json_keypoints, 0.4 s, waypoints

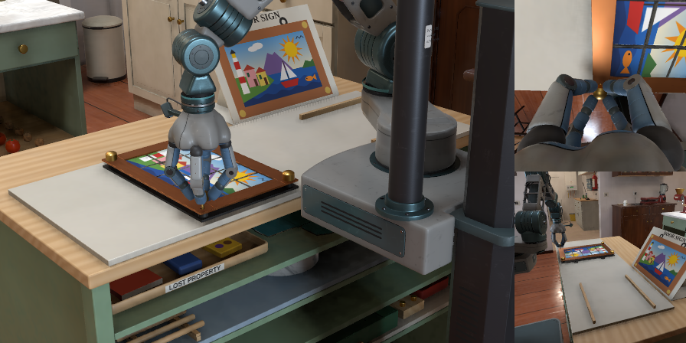R 329 269 866, 0 0 -100, -69 -72 0, 20, tips 0 -20 157, 19 0 156, 0 19 156, -20 0 156. Base. Camera -838 1086 1493, 72 -58 -38, -64 -77 -2
{"arm": {"points": [329.1, 269.1, 986.3, 342.9, 283.4, 866.3, 315.2, 254.4, 866.3], "thumb": [0.0, -19.8, 156.5], "index": [19.5, 0.0, 156.4], "middle": [0.0, 19.3, 156.2], "ring": [-19.8, 0.0, 156.3]}, "base": [0.0, 0.0, 0.000]}

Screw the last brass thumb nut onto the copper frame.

{"arm": {"points": [329.0, 269.2, 976.2, 335.7, 279.6, 856.1, 322.1, 258.6, 856.2], "thumb": [0.0, -14.5, 154.4], "index": [9.0, 1.0, 151.9], "middle": [0.0, 9.3, 151.7], "ring": [-9.8, 1.0, 151.8]}}
